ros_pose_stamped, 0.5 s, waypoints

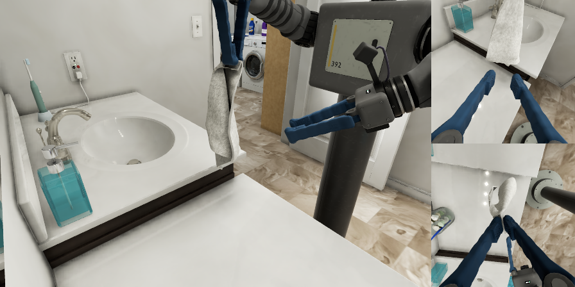R 574 41 1210, 0 0 -100, -91 -42 0, 3. L 495 157 1075, 48 -72 -50, -83 -56 0, 30. Camera 873 480 1301, -44 -76 -47, -86 51 -3
right_pose: {position: {x: 0.5739, y: 0.0408, z: 1.2103}, orientation: {x: 0.842, y: -0.539, z: 0.000, w: 0.001}}
right_gripper: {position: 0.0025}
left_pose: {position: {x: 0.4951, y: 0.1570, z: 1.0752}, orientation: {x: 0.766, y: -0.406, z: 0.440, w: 0.234}}
left_gripper: {position: 0.0305}

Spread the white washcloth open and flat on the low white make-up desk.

right_pose: {position: {x: 0.5739, y: 0.0408, z: 1.2104}, orientation: {x: 0.842, y: -0.539, z: 0.000, w: 0.001}}
right_gripper: {position: 0.0000}
left_pose: {position: {x: 0.4951, y: 0.1570, z: 1.0752}, orientation: {x: 0.765, y: -0.407, z: 0.441, w: 0.234}}
